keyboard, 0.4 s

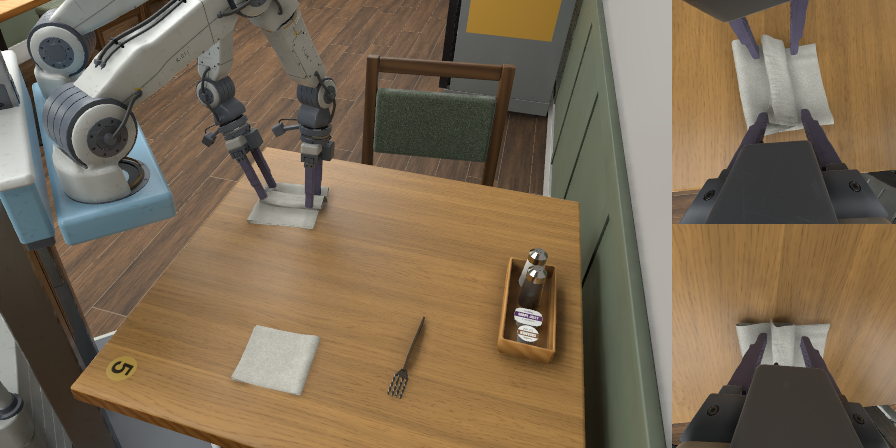R -50 749 1032, -5 99 -17, -25 -17 -95, 50. L -158 743 1055, 41 87 -27, -26 -17 -95, 50. Camera 778, 0 63 78, 100 0 0

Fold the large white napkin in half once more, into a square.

R> a4 f1 s24 L> a7 f2 s23 k2 j1
